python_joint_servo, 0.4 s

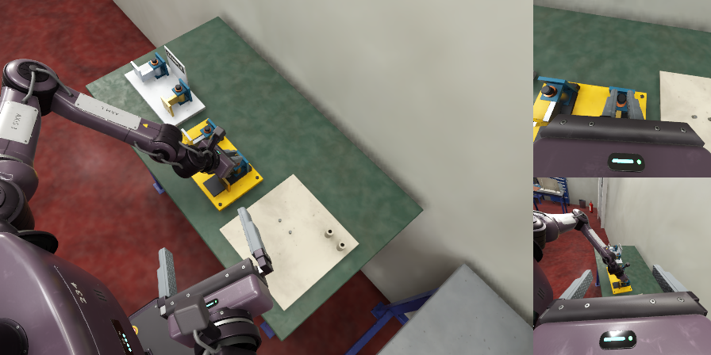R joints 71 46 -8 144 -77 17 -76, 317 -20 1462, 31 88 -36, 93 -20 30, 110. L joints 71 66 -106 109 -18 -45 -66, 551 287 994, 69 9 -71, 13 -99 0, 17. Torso joints 886. Camera 289 -165 1929, 28 33 -90, 81 -59 4
right.servo_j([1.240, 0.803, -0.144, 2.508, -1.342, 0.299, -1.321])
right.gripper.move(0.110)
left.servo_j([1.243, 1.148, -1.850, 1.906, -0.318, -0.785, -1.154])
left.gripper.move(0.017)
torso.move(0.886)

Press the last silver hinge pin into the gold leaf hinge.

right.servo_j([1.242, 0.802, -0.148, 2.503, -1.343, 0.297, -1.323])
left.servo_j([1.213, 1.118, -1.870, 1.859, -0.271, -0.768, -1.175])
left.gripper.move(0.000)
